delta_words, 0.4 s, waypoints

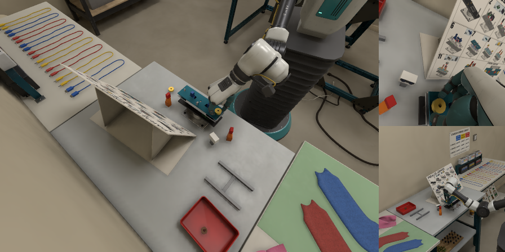R 117 518 364, 6 100 2, -94 7 -33, 15, tips 15 27 124, 16 69 125, 7 45 63, -10 43 56, -22 42 50. Base. Camera 630, 2 87 50, 100 -2 0

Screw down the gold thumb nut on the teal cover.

R right 0 tipnear 3 ccw 55 tipright 1 open 2t500498500i499501500m500499509r500497508l500498507 B500500500
